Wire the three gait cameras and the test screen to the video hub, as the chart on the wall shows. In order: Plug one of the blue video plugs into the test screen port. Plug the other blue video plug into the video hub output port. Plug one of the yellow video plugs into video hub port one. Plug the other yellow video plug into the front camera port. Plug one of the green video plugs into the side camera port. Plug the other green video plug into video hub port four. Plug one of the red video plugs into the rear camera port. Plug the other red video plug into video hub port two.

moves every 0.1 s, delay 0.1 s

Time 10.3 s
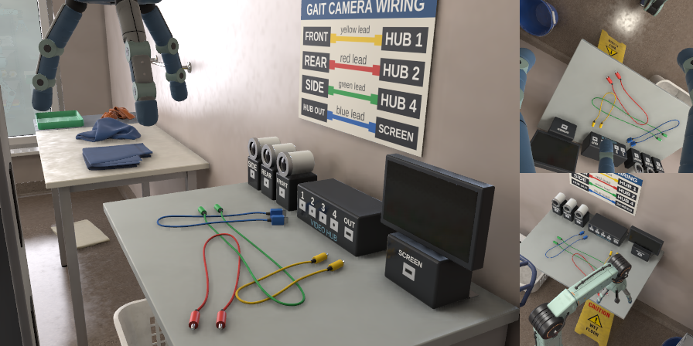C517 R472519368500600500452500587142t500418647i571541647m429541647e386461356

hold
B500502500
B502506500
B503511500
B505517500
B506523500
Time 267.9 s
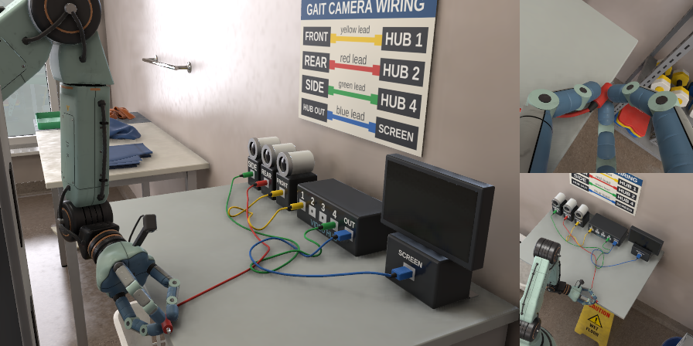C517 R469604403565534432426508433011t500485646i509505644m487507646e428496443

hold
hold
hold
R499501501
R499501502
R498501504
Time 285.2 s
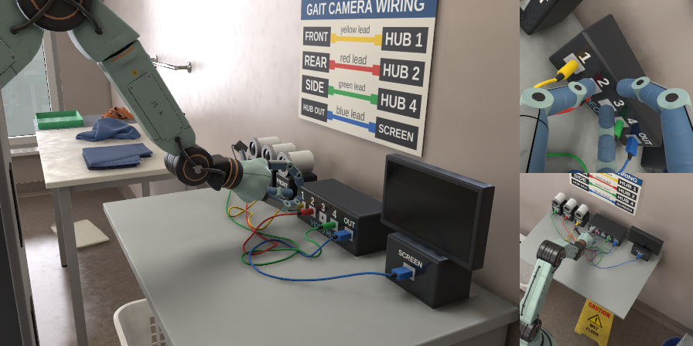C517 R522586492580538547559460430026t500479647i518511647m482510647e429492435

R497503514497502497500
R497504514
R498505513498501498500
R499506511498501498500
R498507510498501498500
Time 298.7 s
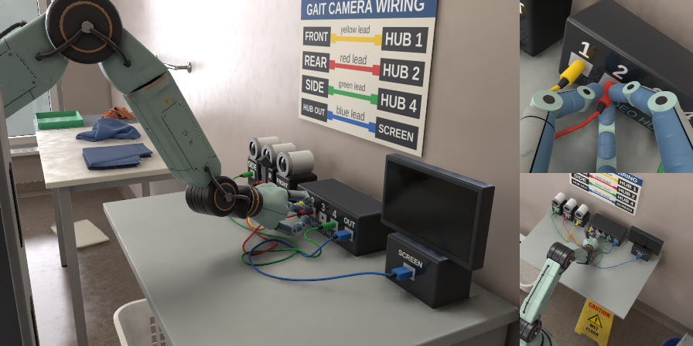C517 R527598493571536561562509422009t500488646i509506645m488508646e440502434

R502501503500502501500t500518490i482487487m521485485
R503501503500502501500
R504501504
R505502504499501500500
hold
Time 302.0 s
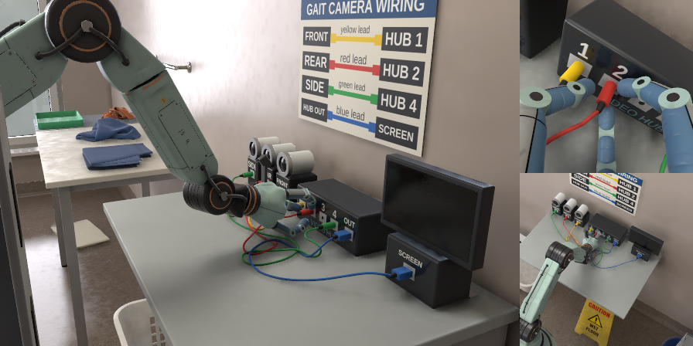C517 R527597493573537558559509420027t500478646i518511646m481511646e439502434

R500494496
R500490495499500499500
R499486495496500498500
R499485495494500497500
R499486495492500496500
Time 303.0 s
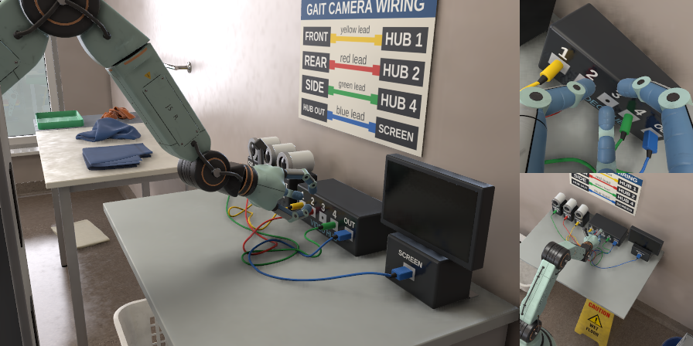C517 R528587486577539550559486420027t500478646i518511646m481511646e433493431

R505494486493499495500
R506494485493499495500
R507495484493499495500
R507495484493499495500
R507496485494499495500
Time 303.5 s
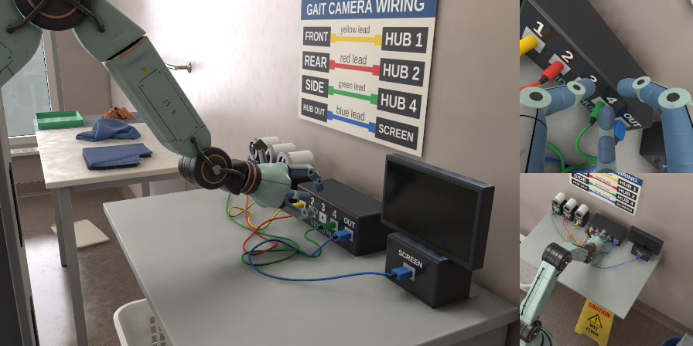C517 R531584477580538547559470425027t500478646i518511646m481511646e432491427

R507498485495500496500
R507500486495500497500
R508500486496500496500
R509501486496500496500
R509502486496500497500
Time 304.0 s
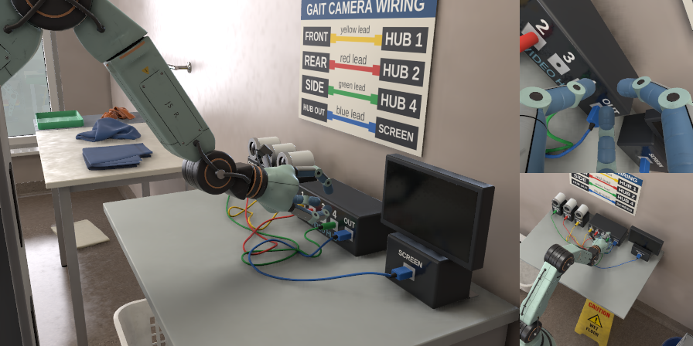C517 R536583470582536544556460428027t500478646i518511646m481511646e434491424

R509504484497500497500
R509506485497501497500
R509507488498501497500
R507508493499500498500
R504510497499500499500
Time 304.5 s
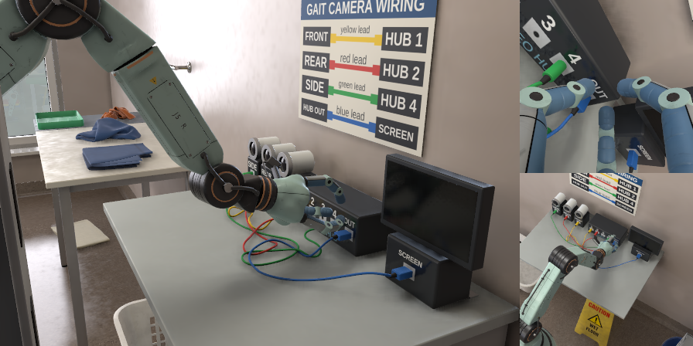C517 R540586463584534542554454430027t500478646i518511646m481511646e438495422

R502511500
R502510501
R502509500
R502506500
R501503500
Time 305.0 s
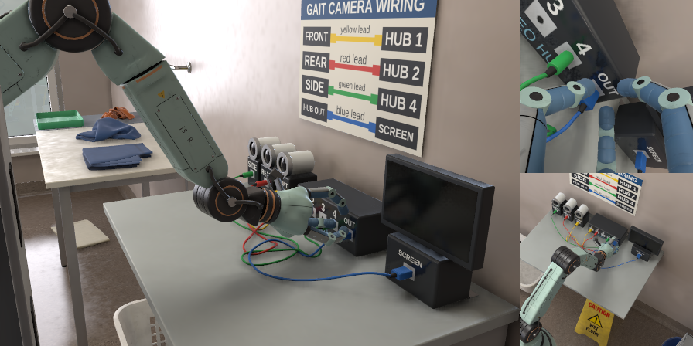C517 R542591463584534542554453430027t500478646i518511646m481511646e441498423

hold
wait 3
R501501501
R501502501500500501500
R501503500
R500504500499500501500
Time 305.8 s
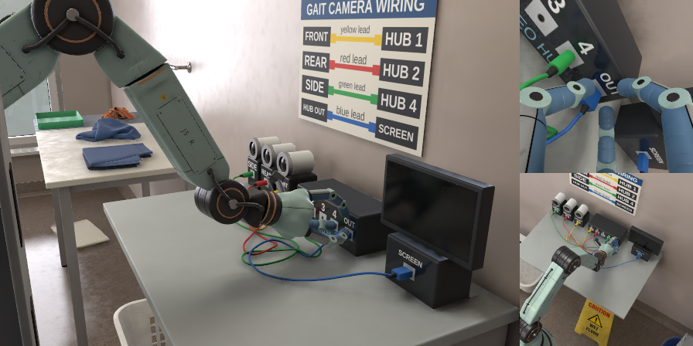C517 R542592463584535542554454430027t500478646i518511646m481511646e442499423

R500506500499500501500
R501506500499500502500
R501506500
R501504501
R500504501500500501500
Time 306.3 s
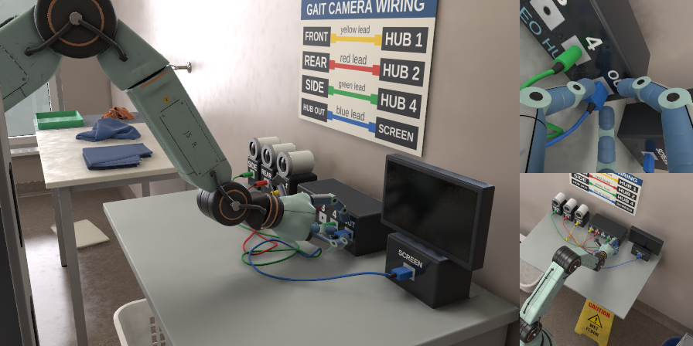C517 R542595463583537541555454431027t500478646i518511646m481511646e443501424

R500502501
hold
hold
Rt500504500i497498500m503498500
hold
Rt500504500i496498500m499500500
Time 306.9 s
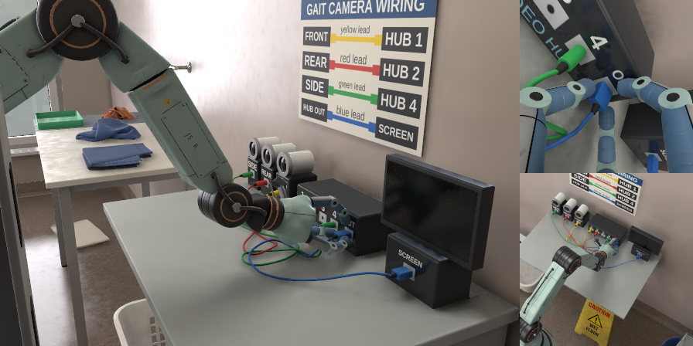C517 R542596463583538541555454431025t500480646i517510646m482511646e443501424

Rt500499500i496498500m498501500
Rt500501500i498499500m500499500
R501500500t500507497i493496496m509494496
Rt500514494i487492492m517490492
Rt500517491i482489488m522487488
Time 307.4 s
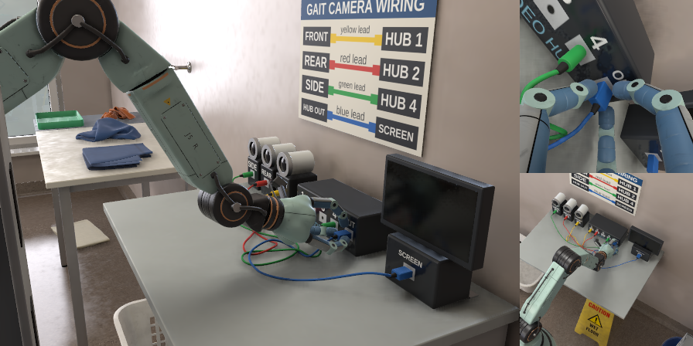C517 R542596463583538541556454431017t500482646i511506644m483510646e443501424

Ri487492491m519487488
Rt500516492i494496496m518486488
R500500499499500500500i495497497m518485488
hold
R500501499
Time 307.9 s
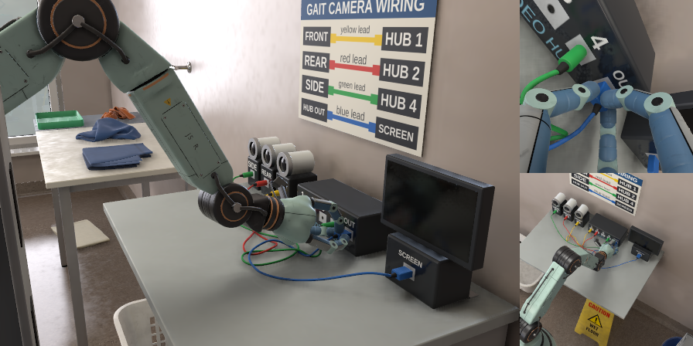C517 R542596463583538541556454431009t500484646i502501639m485511645e443501424

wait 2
Ri494497496m517484488
R501500500
R502500500
R503501501
R504501501m517483488
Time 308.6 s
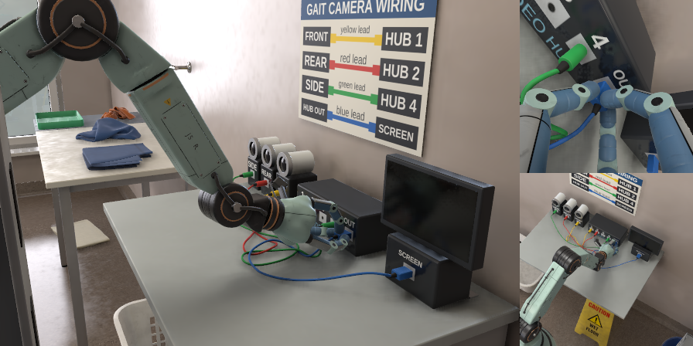C517 R543596463583538541556454431009t500483646i502501639m485511645e443501424

R505501502
hold
R505501502
hold
Ri495498497m517482488
hold
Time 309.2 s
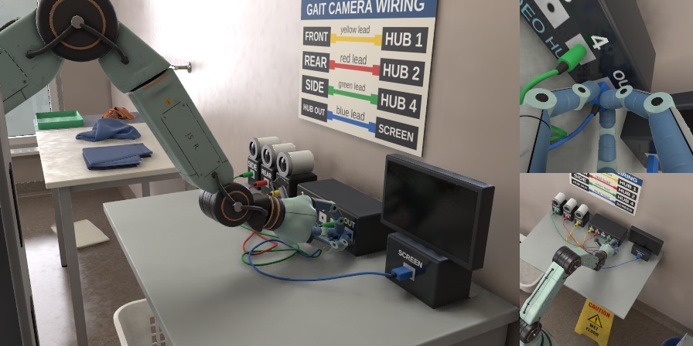C517 R543596463583539541556454431009t500483646i502501639m485510645e443501424

hold
R506501502
R506501503
R506501503
R507501503
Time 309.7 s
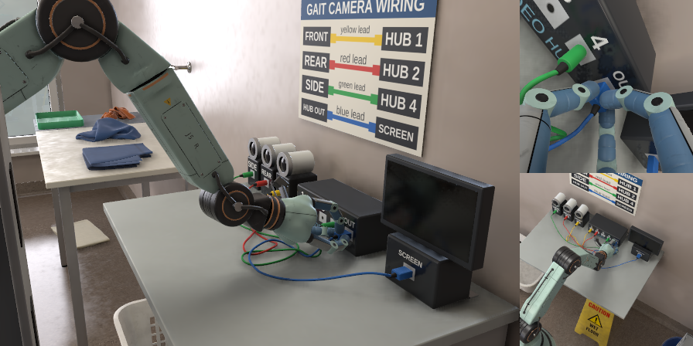C517 R543596464583539541556454431009t500483646i502501638m484510645e443501424

Ri496499498m516482488
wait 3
R506502502
R505502501
R504502500
R503502499
R501501499i496499499m516481488
R501501499
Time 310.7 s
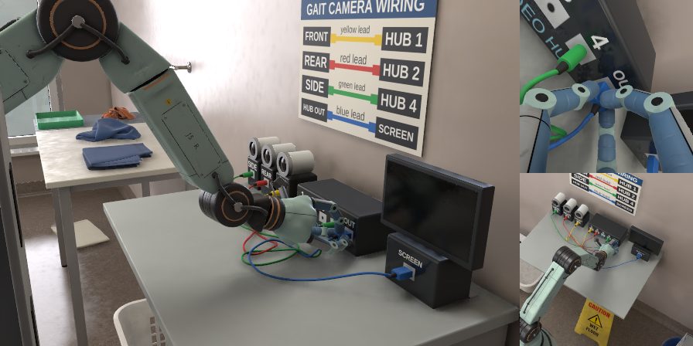C517 R543596463583538541556454431009t500483646i502501639m484509645e443501424

R501501499
hold
R501501499
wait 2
Rt500509496i498500499m509491495
Rt500501500i499500500m501500500
Rt500498500i502501500m498501500
Rt500496500i504502501m496502500
hold
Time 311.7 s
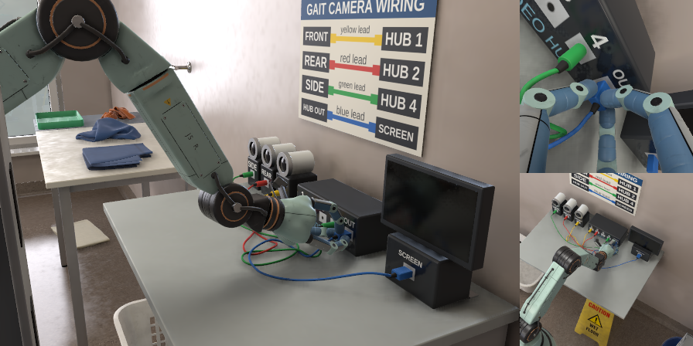C517 R543596463583538541556454431014t500479647i503501640m483511646e443501424

Rm499500500
Ri501501500m501499500
hold
Rt500501499
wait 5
R499499500
R499497500
R498493499
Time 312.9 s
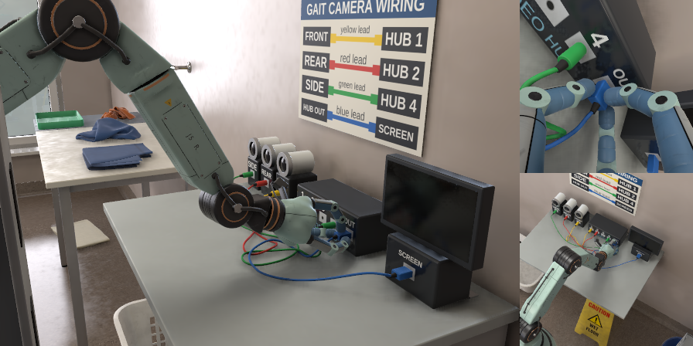C517 R543596463583538541556454431017t500478646i506503640m482511646e443501424

R497488499
R496483499500500501500
R495479498499500503500i505503501
R494477497498500504500t500500501i509505504m499500501
R493479496498500504500t500499501i510506505
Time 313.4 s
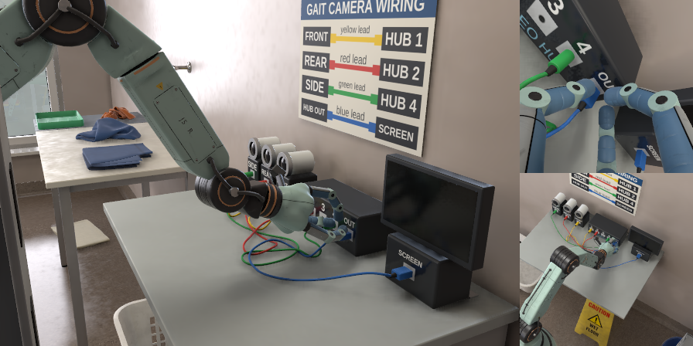C517 R541588462582541541557454431018t500479646i508504641m482511646e437493422

R491481495498500504500i509505504
R489481494498500504500i506504503m499500500
R486481494498500503500
R485483494499500503500
R484484494499500504500
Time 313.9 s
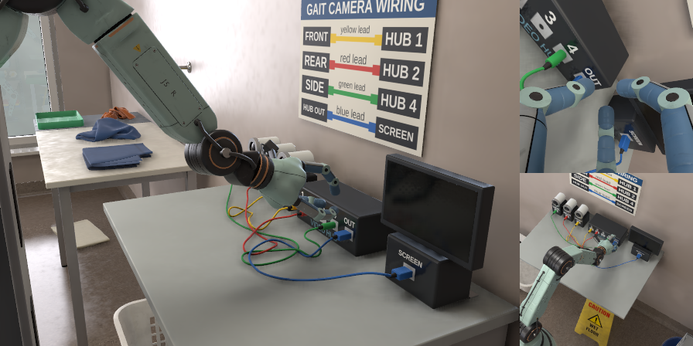C517 R534577459579547539559456433028t500478647i518511646m481511647e427483418

R484484494498500504500
R481484493498500503500i501500500
R479485492499500503500
R477487492499500503500
R477489492498499503500
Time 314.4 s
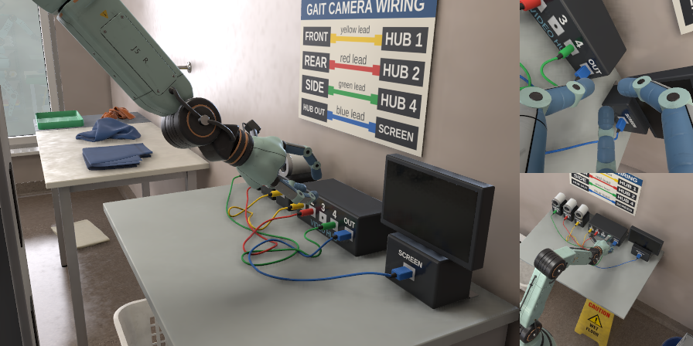C517 R524569455576553538562458434029t500478647i519511647m481511647e415474415

R478491493
R482494494499500502500
R486496496
R491498497500500502500
R495499498
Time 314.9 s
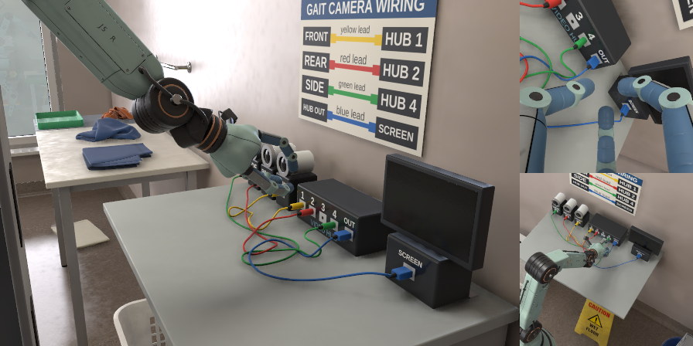C517 R514565452574556537564459435029t500478647i519511647m481511647e407470412

hold
hold
hold
R499499500t500488500i510506500m490506500
R497499499500500499500t500476500i520512500m480512500
R495498498t500477500i520512500m480512500
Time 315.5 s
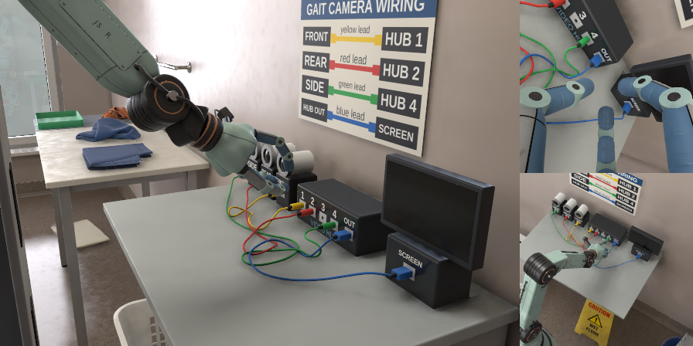C517 R513565451574556537564459435040t500471647i524514647m476513647e406469412

R494497497500500499500i514508500
R492496496501500498500
R491495495501500498500m497502500
R489495495501500498500
R488494496501500498500
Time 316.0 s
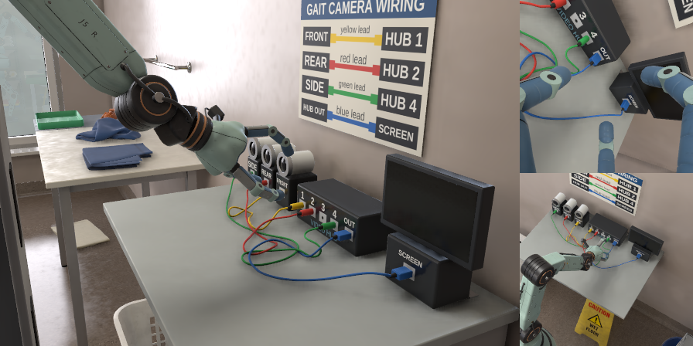C517 R509563449575554538563458435079t500452647i541524647m459524647e402467410

R489495496501500498500
R490495495501500498500
R490495495501500498500
R490495495501500498500
R491495495501500498500
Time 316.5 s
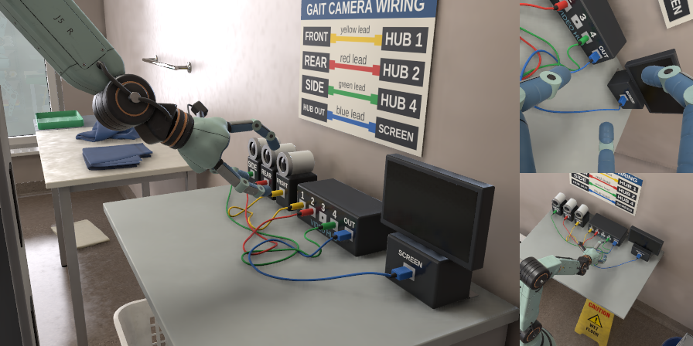C517 R503560447577550539561457434080t500452647i541524647m459524647e396465408

R493497496501500498500
R496498498
R498499499
R499500500
hold
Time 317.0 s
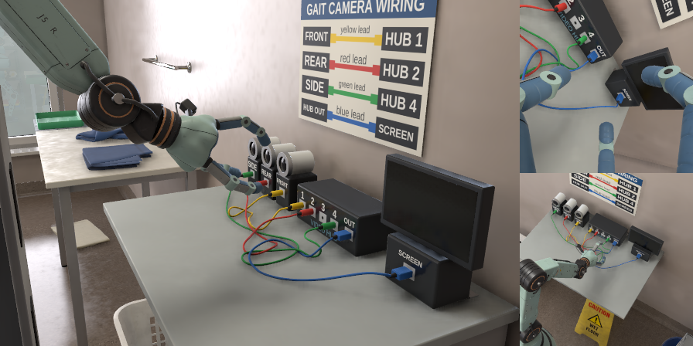C517 R500558445579548539560456433080t500452647i541524647m459524647e394465408

hold
hold
hold
hold
hold
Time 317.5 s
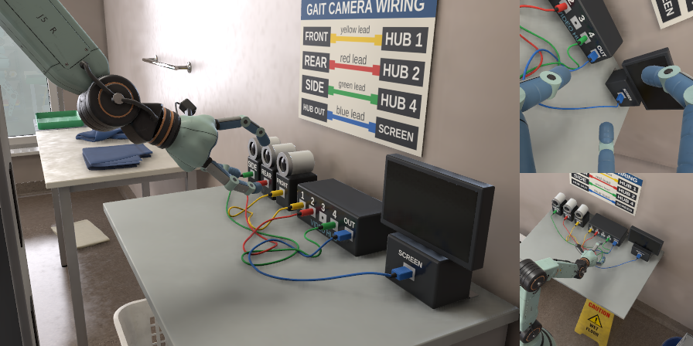C517 R500559445579548539560456433080t500452647i541524647m459524647e394465408

hold
hold
